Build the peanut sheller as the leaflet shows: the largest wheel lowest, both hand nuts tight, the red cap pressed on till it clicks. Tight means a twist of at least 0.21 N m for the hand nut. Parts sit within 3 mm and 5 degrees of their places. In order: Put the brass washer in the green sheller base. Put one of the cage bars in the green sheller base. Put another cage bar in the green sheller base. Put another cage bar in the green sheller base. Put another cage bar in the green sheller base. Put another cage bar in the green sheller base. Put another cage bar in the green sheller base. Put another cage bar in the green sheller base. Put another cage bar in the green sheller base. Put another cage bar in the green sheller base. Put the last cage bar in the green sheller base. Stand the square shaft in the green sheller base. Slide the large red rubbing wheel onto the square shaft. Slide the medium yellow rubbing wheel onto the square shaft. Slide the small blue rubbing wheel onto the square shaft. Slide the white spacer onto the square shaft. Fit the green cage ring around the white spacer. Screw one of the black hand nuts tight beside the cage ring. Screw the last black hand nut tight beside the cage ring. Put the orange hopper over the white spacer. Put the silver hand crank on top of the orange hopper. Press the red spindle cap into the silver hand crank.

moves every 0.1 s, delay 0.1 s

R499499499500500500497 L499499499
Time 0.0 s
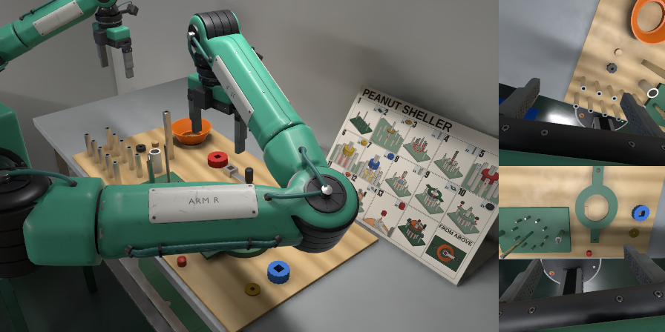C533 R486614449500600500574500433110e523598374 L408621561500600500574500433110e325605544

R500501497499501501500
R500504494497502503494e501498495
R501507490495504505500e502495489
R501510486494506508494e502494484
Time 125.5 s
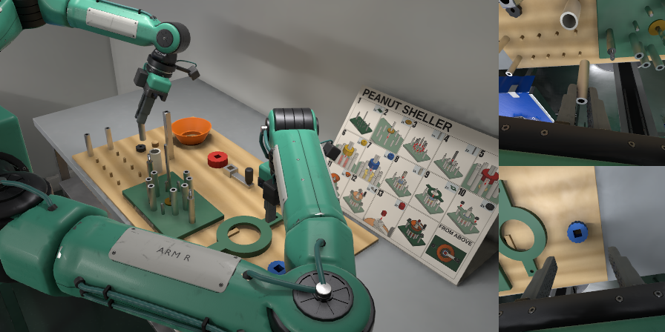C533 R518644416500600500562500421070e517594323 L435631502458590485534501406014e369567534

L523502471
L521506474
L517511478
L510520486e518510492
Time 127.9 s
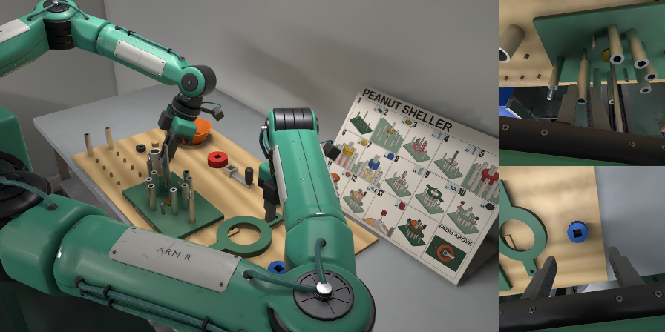C533 R518644416500600500562500421070e517594323 L449649485459590485535500406014e387578526

L498501501
L498501501
L498502500e502499498
L499502500
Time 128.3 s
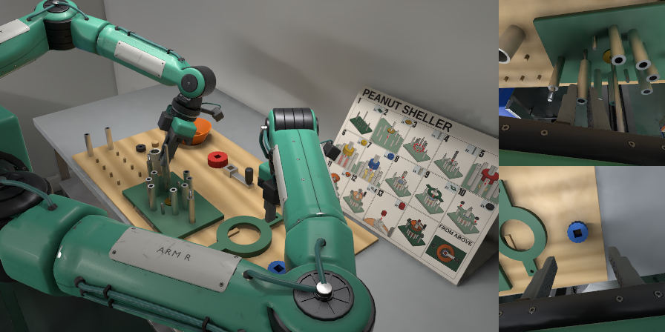C533 R518644416500600500562500421070e517594323 L449650486459590485535500406014e387578526

L499501500
L499501500
L499502501
L499502501
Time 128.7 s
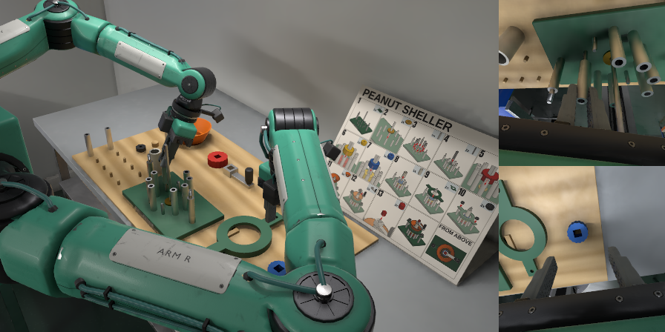C533 R518643416500600500562500421070e517595323 L449651486459590485535500406014e387578526

L499503500
L499504499
L498505499
L498505500
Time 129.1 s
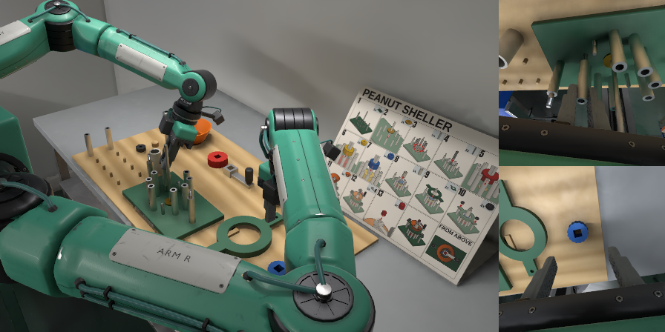C533 R518644416500600500562500421070e517595323 L449653486459590485535500406014e388579526

L498504500
L498504500
L498504500
L499505500
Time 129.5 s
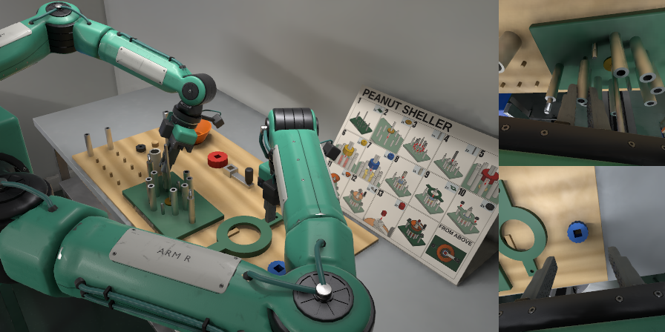C533 R518644416500600500562500421070e517595323 L449655486459590485535500406014e388580526

L499505500
L499503500
L499501500
hold
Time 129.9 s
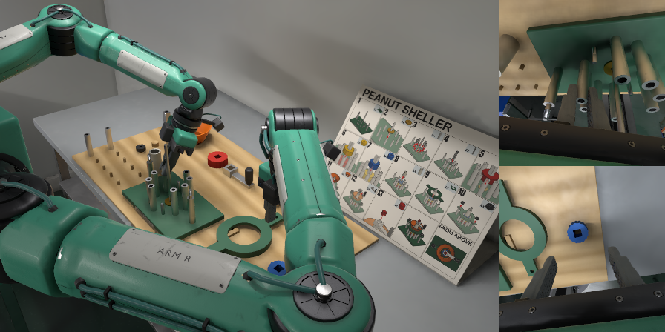C533 R518644416500600500562500421070e517595323 L449657486459590485535500406014e388581526

L499500500
hold
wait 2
L499499500500500500514
L499499500500500500511
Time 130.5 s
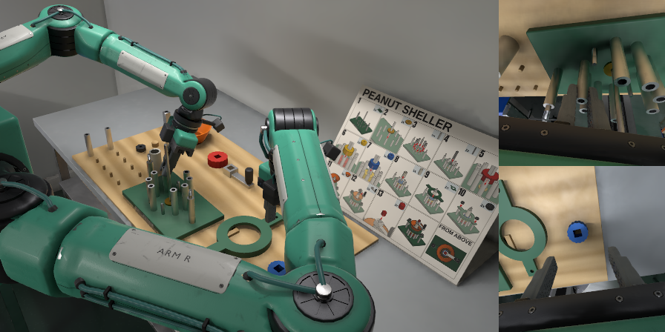C533 R518644416500600500562500421070e517595323 L449658486459590485535500406014e388582526

hold
hold
L499495500
L500487500
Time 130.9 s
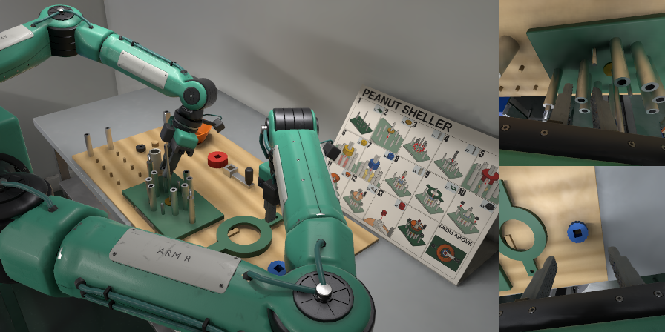C533 R518644416500600500562500421070e517595323 L450658486458590485535500406025e388582526

L501477501
L502467502e500482497
L498466506500502500500
L489473512500504500500
